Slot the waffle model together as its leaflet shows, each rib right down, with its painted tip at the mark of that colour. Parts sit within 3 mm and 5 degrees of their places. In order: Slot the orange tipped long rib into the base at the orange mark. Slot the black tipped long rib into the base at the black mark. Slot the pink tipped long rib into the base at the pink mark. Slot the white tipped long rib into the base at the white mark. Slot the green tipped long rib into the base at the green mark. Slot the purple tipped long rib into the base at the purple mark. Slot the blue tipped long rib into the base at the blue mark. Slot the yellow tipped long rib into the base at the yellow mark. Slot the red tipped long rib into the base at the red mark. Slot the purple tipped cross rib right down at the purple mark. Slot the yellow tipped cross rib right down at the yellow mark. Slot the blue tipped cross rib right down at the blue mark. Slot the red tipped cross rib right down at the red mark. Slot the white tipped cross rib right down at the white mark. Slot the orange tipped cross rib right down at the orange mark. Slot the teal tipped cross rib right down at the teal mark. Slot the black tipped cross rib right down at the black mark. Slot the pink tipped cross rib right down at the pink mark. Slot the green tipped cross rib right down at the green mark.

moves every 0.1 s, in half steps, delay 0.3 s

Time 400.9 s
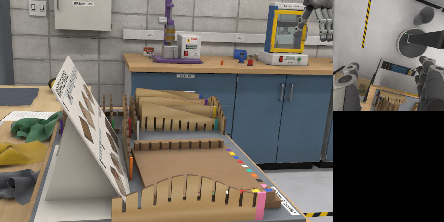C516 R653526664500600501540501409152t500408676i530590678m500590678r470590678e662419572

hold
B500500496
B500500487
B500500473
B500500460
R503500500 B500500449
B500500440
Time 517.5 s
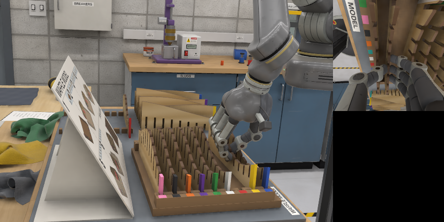C516 R545586479481593533404489475000t500487675i530510678m500510678r470511678e566450524

Rt500500501i500499500m500499500r500499500
Rt500498500i500502500m500501500r500501500
Rt500497500i500503500m500503500r500503500
Rt500498499i500503499m500503499r500503499
hold
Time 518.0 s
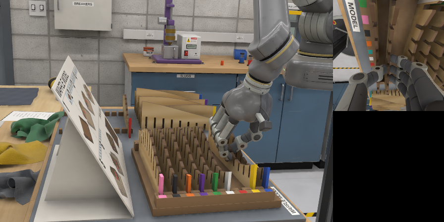C516 R545585479481593533404489475001t500486676i530510678m500511678r470511678e566450524

R501500501t500499499i500502500m500502500
Rr500501500
Ri500502500r500501500
Ri500502500m500501500
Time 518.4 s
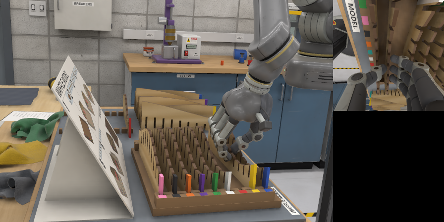C516 R545585478481593533404489475007t500483675i530513678m500514677r470514678e566450524

hold
Rt500500501
hold
R500486500t500496501i500503500m500503500r500503500
R500460500t500495501
R494438514499500499500e512464537
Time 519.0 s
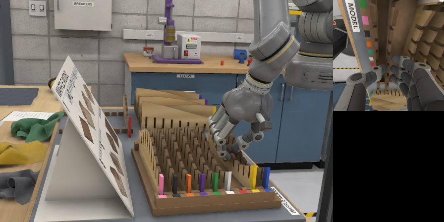C516 R545586479481593533404489475008t500483675i530516678m500515678r470515678e566450524

R480430534496500498500t500498500
R461436558494500497500
R450452576494502497500
R445472585492502497500
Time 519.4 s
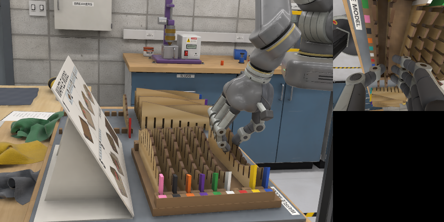C516 R544576480481593532404489475015t500479676i530518678m500518678r470518678e569442532

R442488591492500497500
R442496594492500497500
R442502594492502497500
R443504595492502497500
